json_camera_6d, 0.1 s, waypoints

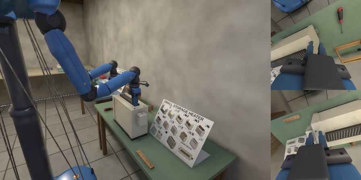R -4 95 996, 0 95 32, -42 -29 86, 21. L -185 -4 1282, 1 94 34, 6 -34 94, 20. Base. Camera 708, 0 -95 -32
{"right": {"position": [-0.004, 0.095, 0.996], "rotation": [-0.909, 0.137, -0.393, -0.416, -0.292, 0.861], "gripper": 0.021}, "left": {"position": [-0.185, -0.004, 1.282], "rotation": [-0.998, -0.009, 0.065, 0.064, -0.336, 0.940], "gripper": 0.020}, "base": [0.000, 0.000, 0.000]}

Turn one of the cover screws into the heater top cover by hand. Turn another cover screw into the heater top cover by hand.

{"right": {"position": [-0.004, 0.095, 0.996], "rotation": [-0.912, 0.129, -0.390, -0.411, -0.296, 0.862], "gripper": 0.021}, "left": {"position": [-0.173, 0.005, 1.260], "rotation": [-0.985, 0.050, -0.167, -0.174, -0.318, 0.932], "gripper": 0.020}, "base": [0.000, 0.001, 0.000]}
